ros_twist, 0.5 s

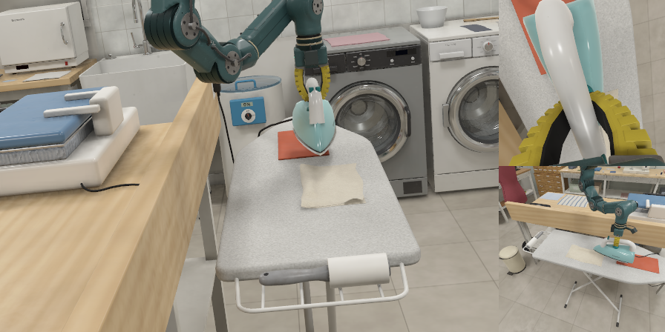R 266 269 1041, 0 1 -100, 100 1 0, 14. Base. Camera 210 -1580 1454, -7 95 -30, 99 3 -12

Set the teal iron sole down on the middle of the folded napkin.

twist: {linear: {x: 0.047, y: -0.221, z: -0.003}, angular: {x: 0.00, y: 0.00, z: 0.00}}
gripper: {position: 0.004}
cmd_vel: {linear: {x: 0.000, y: 0.000}, angular: {z: 0.000}}
